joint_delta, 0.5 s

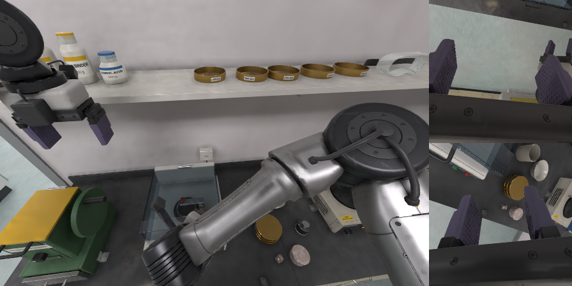R joints 115 5 -111 122 -105 88 -112, 418 12 1302, 57 -21 -80, 58 -59 57, 52. L joints 115 39 -81 86 109 -115 53, 517 235 1546, 0 0 -100, 0 -100 0, 94. Torso joints 580. Base. Camera 244 -9 1738, 76 -8 -65, -11 -99 0

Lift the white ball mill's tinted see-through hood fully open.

R433359370486306507515492 B500500500
